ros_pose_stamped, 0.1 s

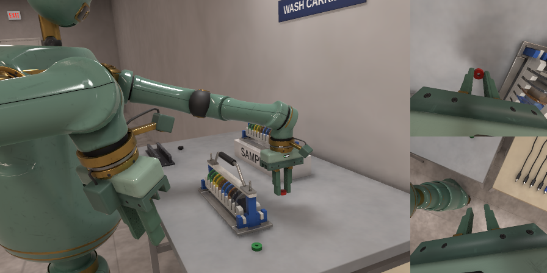R 329 -317 202, 14 27 -95, 88 -48 0, 26. L 579 141 53, 0 0 -100, -91 -42 0, 22. Base. Camera 466 -705 434, -11 96 -24, 99 9 -8
right_pose: {position: {x: 0.3289, y: -0.3173, z: 0.2022}, orientation: {x: -0.850, y: -0.505, z: -0.131, w: 0.079}}
right_gripper: {position: 0.0257}
left_pose: {position: {x: 0.5794, y: 0.1409, z: 0.0533}, orientation: {x: -0.843, y: 0.538, z: 0.001, w: 0.001}}
left_gripper: {position: 0.0218}
base: {forward: 0.0000, left: 0.0000, turn_left: 0.000}

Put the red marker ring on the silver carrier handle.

right_pose: {position: {x: 0.3288, y: -0.3172, z: 0.2023}, orientation: {x: -0.850, y: -0.505, z: -0.131, w: 0.079}}
left_pose: {position: {x: 0.5778, y: 0.1437, z: 0.0648}, orientation: {x: -0.843, y: 0.538, z: 0.000, w: 0.002}}
left_gripper: {position: 0.0181}
